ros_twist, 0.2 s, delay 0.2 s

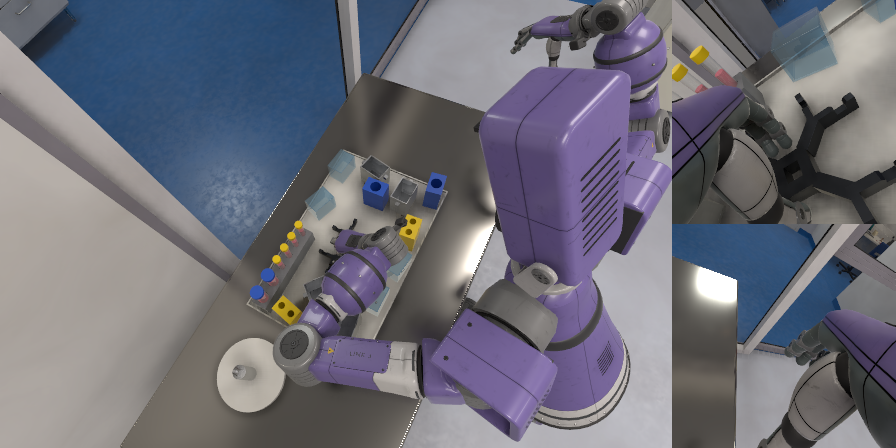R 323 -517 282, 0 0 -100, 96 -27 0, 96, tips 15 -12 123, 21 106 124, 4 106 125, -12 107 122. L 425 80 36, 0 0 -100, -98 -21 0, 56, tips 15 -12 124, 24 -82 125, 6 -83 125, -10 -41 66. Base. Camera 150 319 1030, 34 -25 -91, -76 -64 -11

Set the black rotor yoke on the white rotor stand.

right_twist: {linear: {x: 0.000, y: 0.000, z: 0.000}, angular: {x: 0.00, y: 0.00, z: 0.00}}
right_gripper: {position: 0.096}
right_thumb: {thumb_x: 0.000, thumb_y: 0.000, thumb_z: 0.000}
right_index: {index_x: 0.000, index_y: 0.000, index_z: 0.000}
right_middle: {middle_x: 0.000, middle_y: 0.000, middle_z: 0.000}
right_ring: {ring_x: 0.000, ring_y: 0.000, ring_z: 0.000}
left_twist: {linear: {x: 0.000, y: 0.000, z: 0.000}, angular: {x: 0.00, y: 0.00, z: 0.00}}
left_gripper: {position: 0.056}
left_thumb: {thumb_x: 0.000, thumb_y: 0.000, thumb_z: 0.000}
left_index: {index_x: 0.000, index_y: 0.000, index_z: 0.000}
left_middle: {middle_x: 0.000, middle_y: 0.000, middle_z: 0.000}
left_ring: {ring_x: 0.000, ring_y: 0.000, ring_z: 0.000}
cmd_vel: {linear: {x: 0.000, y: 0.000}, angular: {z: 0.00}}
